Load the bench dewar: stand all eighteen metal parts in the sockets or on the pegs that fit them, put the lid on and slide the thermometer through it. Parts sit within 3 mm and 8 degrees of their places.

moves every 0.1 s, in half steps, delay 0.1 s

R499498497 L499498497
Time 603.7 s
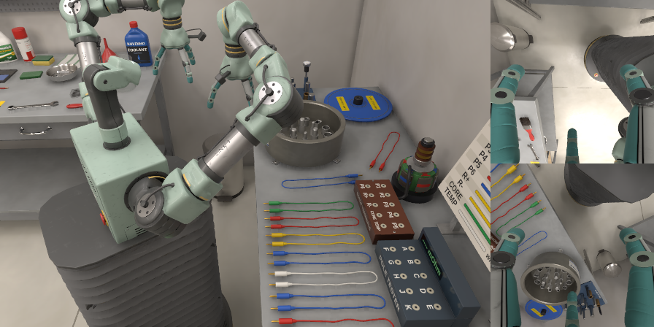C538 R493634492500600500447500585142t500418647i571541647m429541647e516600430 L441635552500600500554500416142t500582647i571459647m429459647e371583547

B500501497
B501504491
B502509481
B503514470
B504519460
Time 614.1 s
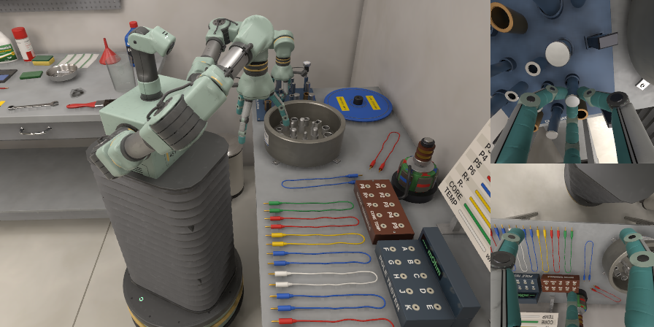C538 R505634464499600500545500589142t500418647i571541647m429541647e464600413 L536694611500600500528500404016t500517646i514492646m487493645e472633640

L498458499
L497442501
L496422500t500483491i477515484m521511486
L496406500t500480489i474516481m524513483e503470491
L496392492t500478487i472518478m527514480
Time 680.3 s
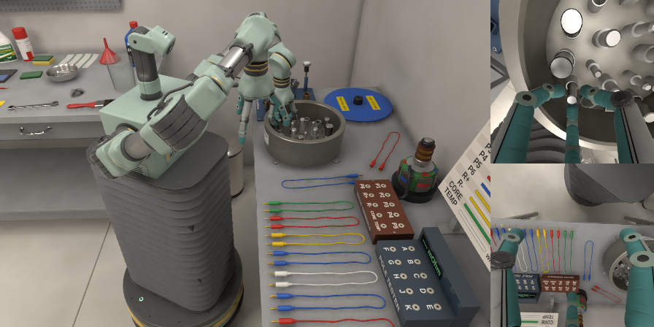C538 R505634464499600500545500589142t500418647i571541647m429541647e464600413 L529687552500600501597501475027t500522646i518490646m481490647e509622618

L502432522
L509428544
L518442573502500501500e461526541
L523458598
L527480612502498501500
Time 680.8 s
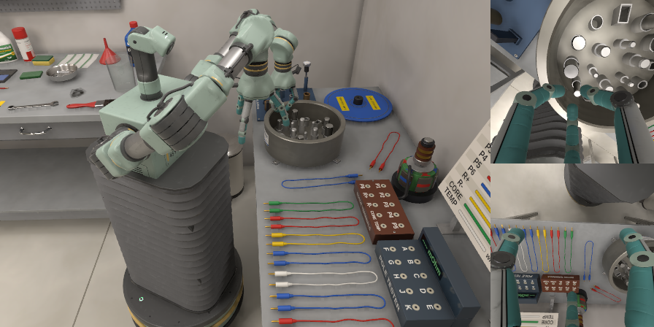C538 R505634464499600500545500589142t500418647i571541647m429541647e464600413 L531675559500600500597500475027t500522646i518490646m481490647e504620622

L527490617
L526498610e469580544
L522498602503498499500e466556534
L522498597
L523498605503498499500
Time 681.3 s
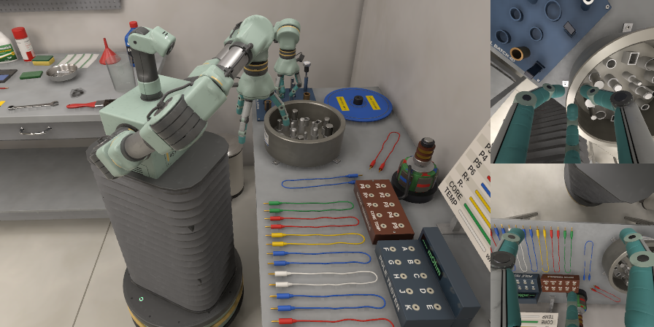C538 R505634464499600500545500589142t500418647i571541647m429541647e464600413 L537674581500600500597500476027t500522646i518490646m481490647e496636632

L526498614503496499500
L527500619
L526500620
L526500620501498498500
L526498620
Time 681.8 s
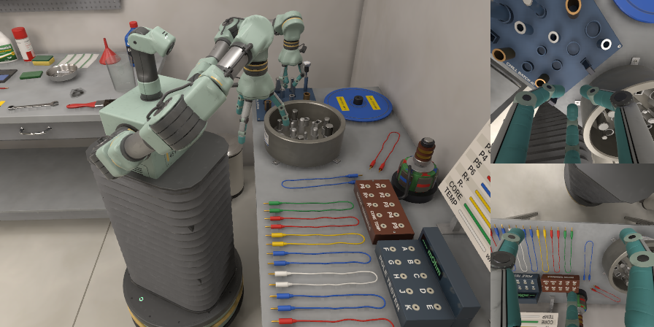C538 R505634464499600500545500589142t500418647i571541647m429541647e464600413 L543674603500600500598500478027t500522646i518490646m481490647e484632637

L528498621501496498500
L529502619
L532512616e510500497
L530526605
L524546586
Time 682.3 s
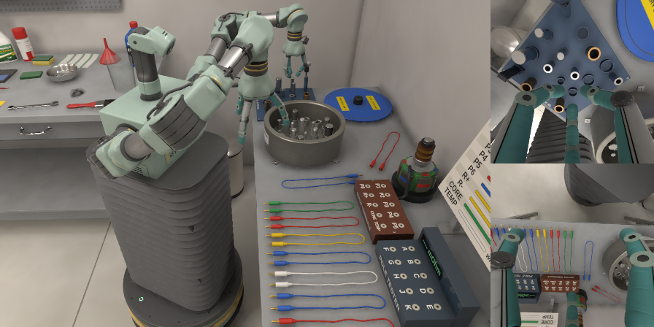C538 R505634464500600500545500589142t500418647i571541647m429541647e464600413 L549675627500600499598500480027t500522646i518490646m481490647e480628637

L516560561
L507568534
L502566518
L500558504
L500548500
